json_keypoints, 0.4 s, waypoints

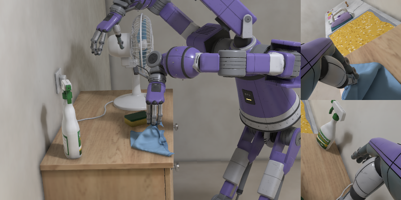R 518 -306 1252, 0 0 -100, 100 0 0, 96, tips 15 -12 123, 21 106 124, 4 106 125, -13 107 122. L 559 -42 1035, 11 -1 -99, -70 -72 -6, 0, tips 15 -43 125, 22 -48 125, 4 -50 125, -13 -47 122. Camera 1671 1202 1693, -63 -70 -33, -73 68 -4
{"right": {"points": [517.5, -305.6, 1371.7, 459.6, -305.5, 1251.6, 575.6, -305.6, 1251.7], "thumb": [14.9, -12.0, 123.1], "index": [21.1, 105.6, 124.2], "middle": [3.9, 106.3, 125.3], "ring": [-12.6, 106.7, 121.6]}, "left": {"points": [546.1, -40.8, 1154.1, 551.8, -49.6, 1034.1, 565.7, -35.3, 1035.4], "thumb": [14.9, -43.3, 124.5], "index": [22.4, -47.6, 124.8], "middle": [4.3, -49.8, 125.2], "ring": [-12.8, -47.4, 122.1]}}

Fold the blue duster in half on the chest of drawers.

{"right": {"points": [517.7, -305.3, 1371.7, 459.7, -305.3, 1251.7, 575.7, -305.3, 1251.7]}, "left": {"points": [591.2, 5.2, 1151.6, 591.6, -0.7, 1031.3, 605.6, 13.6, 1032.3], "thumb": [18.2, -69.3, 112.4], "index": [18.9, -32.9, 118.1], "middle": [4.9, -41.9, 121.1], "ring": [-12.7, -48.2, 122.0]}}
